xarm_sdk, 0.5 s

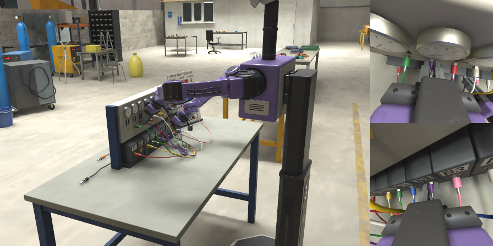R 639 -43 71, 61 32 -73, 7 -94 -34, 15. L 658 149 201, 63 4 -78, 7 -100 0, 15. Base. Camera -369 1524 729, 47 -83 -30, -87 -49 -2
right.set_servo_cartesian([639.5, -43.2, 71.0, -154.6, -36.5, -11.2])
right.set_gripper_position(133)
left.set_servo_cartesian([657.6, 148.7, 201.4, 179.9, -39.1, 4.2])
left.set_gripper_position(133)
base.move(0.0, 0.0, 0.0)

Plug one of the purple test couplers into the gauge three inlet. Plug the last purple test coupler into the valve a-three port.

right.set_servo_cartesian([645.5, -43.5, 70.6, -154.5, -37.1, -11.7])
right.set_gripper_position(0)
left.set_servo_cartesian([659.5, 149.6, 201.3, 179.9, -39.7, 4.2])
left.set_gripper_position(0)
